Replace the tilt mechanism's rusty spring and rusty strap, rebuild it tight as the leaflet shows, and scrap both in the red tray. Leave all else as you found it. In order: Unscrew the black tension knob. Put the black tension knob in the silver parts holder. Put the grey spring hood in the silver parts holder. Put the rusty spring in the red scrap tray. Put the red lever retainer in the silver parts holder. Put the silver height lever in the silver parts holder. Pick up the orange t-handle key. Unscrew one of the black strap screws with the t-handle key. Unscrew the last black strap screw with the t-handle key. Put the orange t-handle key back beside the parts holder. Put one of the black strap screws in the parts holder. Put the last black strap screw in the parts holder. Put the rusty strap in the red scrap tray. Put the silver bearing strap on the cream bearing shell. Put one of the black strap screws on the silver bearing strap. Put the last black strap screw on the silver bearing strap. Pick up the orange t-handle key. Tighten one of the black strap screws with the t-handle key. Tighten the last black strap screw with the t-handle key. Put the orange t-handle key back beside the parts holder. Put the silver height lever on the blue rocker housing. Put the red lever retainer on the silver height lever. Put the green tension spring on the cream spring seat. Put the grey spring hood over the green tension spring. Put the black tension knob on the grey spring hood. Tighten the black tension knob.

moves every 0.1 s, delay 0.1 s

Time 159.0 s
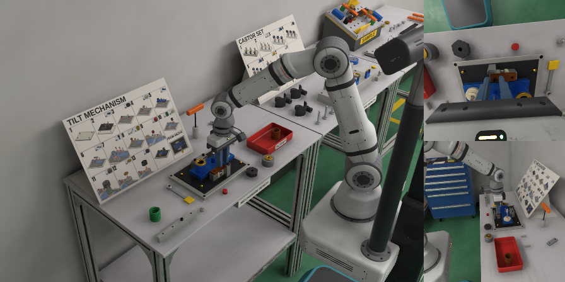C535 R509757585500600500432500426020e584647566

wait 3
R500501499
R500502499500500500480
hold
hold
R500500500
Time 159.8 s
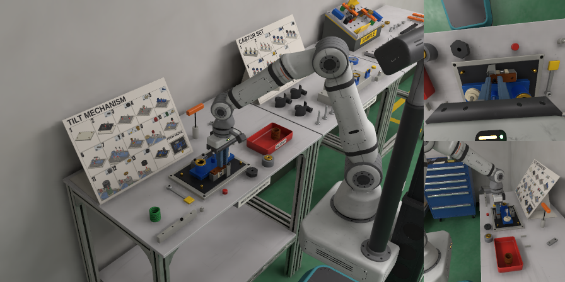C535 R509758585500600500432500426009e584647566

hold
R500499500
R500497500
hold
hold
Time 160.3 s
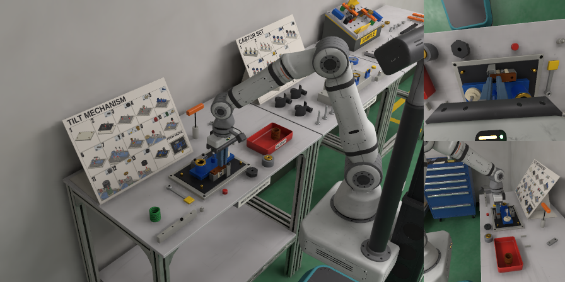C535 R509757585500600500432500426009e584647566

hold
R500493500
R500485499
R498474495
R494468488
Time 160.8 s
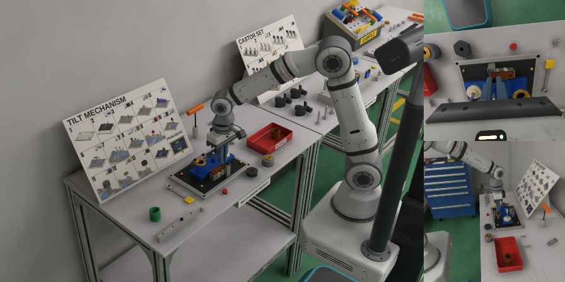C535 R508751584500600500432500427009e587646565

R488473474
R482484462
R477495454
R476501450
R475503449
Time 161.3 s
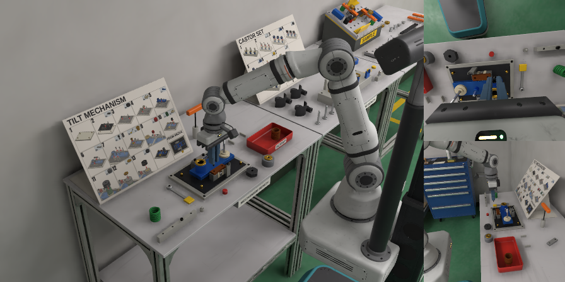C535 R499744564500600501432501426009e583647559

R475502449
R475502450
R476504450
R479513456
R483522464
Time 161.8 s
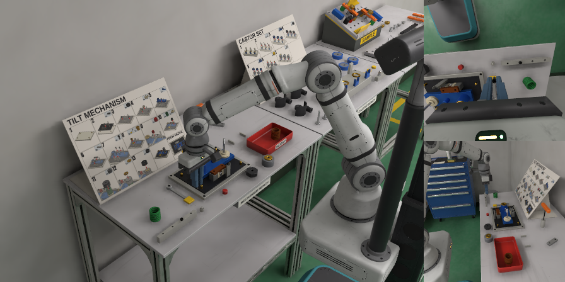C535 R486747538500600501432501426009e571653550

R489528478
R494529490
R499523498
R500514500
R500505500
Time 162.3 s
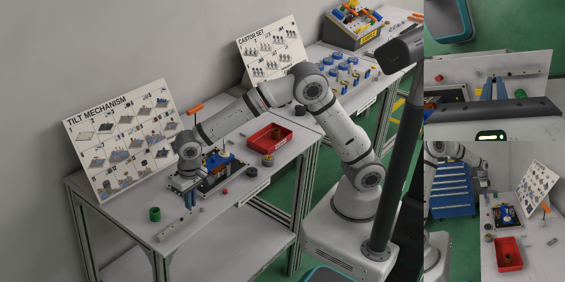C535 R483759532500600500432500426009e564657547

hold
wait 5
R500501500
R501502500
R501503500
R500504500
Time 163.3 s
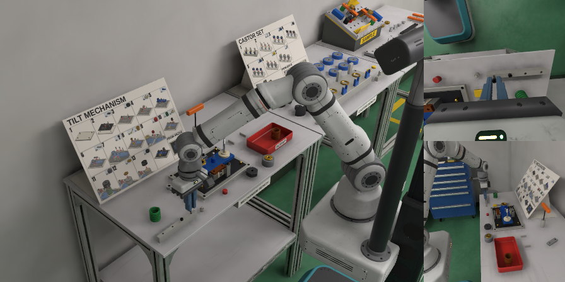C535 R483760532500600500432500426009e564657546

R500505500
R500506500
R500506500
R500506500
R500505500
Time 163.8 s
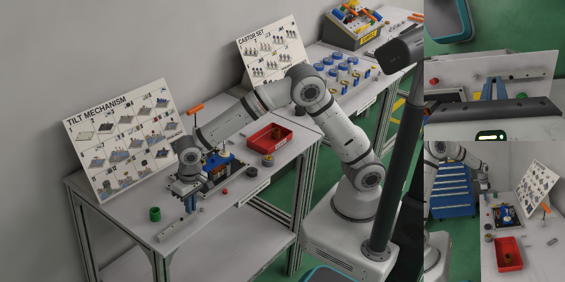C535 R483763532500600500432500426009e563658546

R500505500
R500505500
R500505500
hold
hold
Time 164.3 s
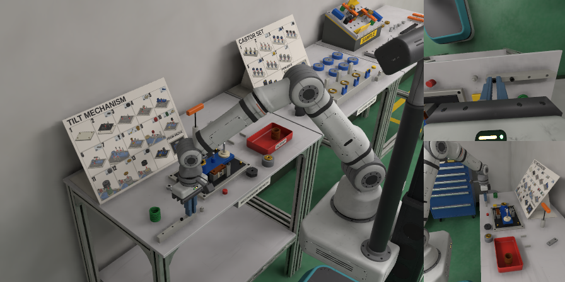C535 R483765532499600500432500426009e562659546

R500501500500500500511
hold
hold
hold
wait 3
R501490501500498500500
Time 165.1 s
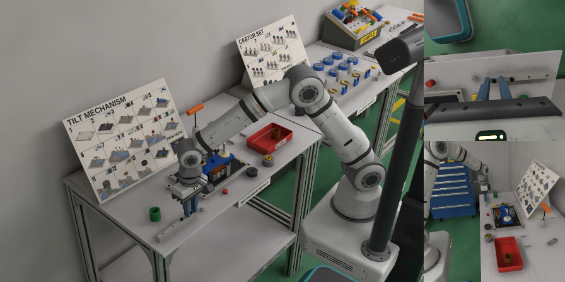C535 R483765532499600500432500426020e562659546

R502479503500494500503
R505469509500487500500
R508467518500480500505
R513473531500472500500
R518483541500466500500
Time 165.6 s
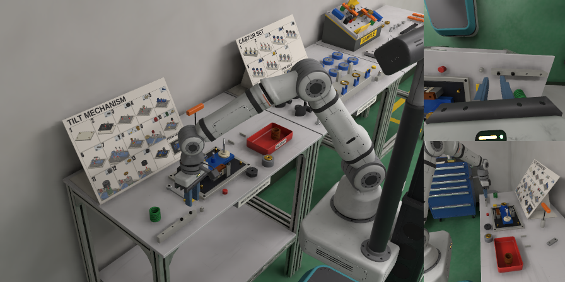C535 R486753537499600500451499413025e570653550

R520490545501463499500
R520493544501461499504
R520494544501460500500
R520494544500460500500
R521495545501462500500
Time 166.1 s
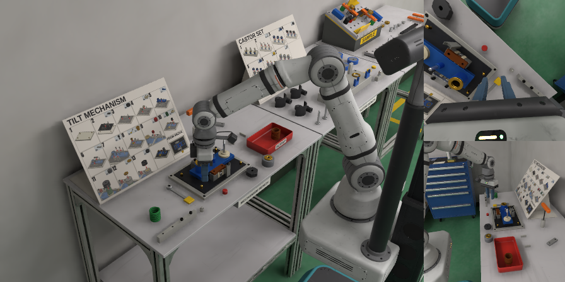C535 R496748561499600500520500402029e581648559

R520498544501464500500
R517508537501469500500
R512519528501476499500
R507525517501483499500
R503524508500489500500
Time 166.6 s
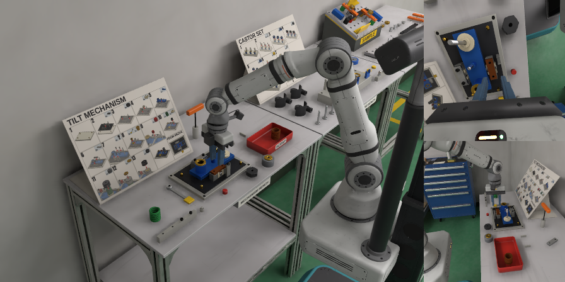C535 R504752580500600500569500427029e583647565

R501519502500495500500
R500512500
R500506499
hold
hold
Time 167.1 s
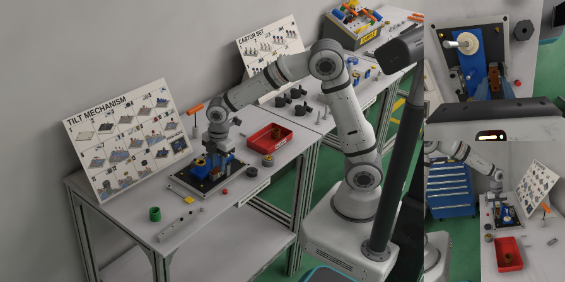C535 R505759581500600500573500432029e580648565

hold
hold
R500501500
R500503500500500500471
hold
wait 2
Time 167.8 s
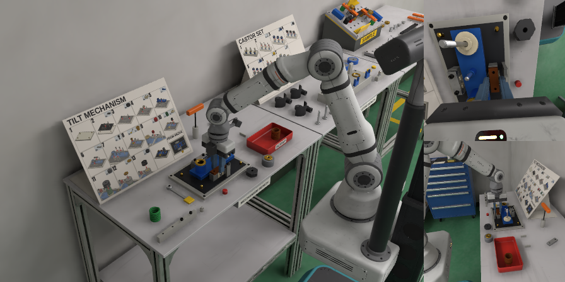C535 R505760581500600500573500432019e580648566

hold
R500500500
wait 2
R500494500
R501487500
R504475503500502500500
R507467507500504500500
